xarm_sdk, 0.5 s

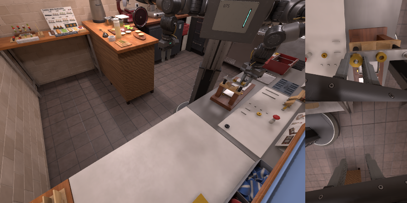R 432 -350 1182, 0 0 -100, 89 -45 0, 42. L 393 167 1086, 0 0 -100, -74 -68 0, 27. Base. Camera 1214 -164 1580, -66 -24 -71, -34 94 0
right.set_servo_cartesian([431.8, -350.3, 1182.1, -180.0, -0.2, 63.5])
right.set_gripper_position(321)
left.set_servo_cartesian([392.6, 166.6, 1085.9, -180.0, -0.3, -47.5])
left.set_gripper_position(206)
base.move(0.0, 0.0, 0.0)

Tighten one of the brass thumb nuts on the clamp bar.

right.set_servo_cartesian([431.8, -350.4, 1182.1, -180.0, -0.2, 63.5])
left.set_servo_cartesian([391.6, 166.7, 1085.7, -180.0, -0.2, -53.7])
left.set_gripper_position(321)
base.move(0.1, 0.0, 0.0)
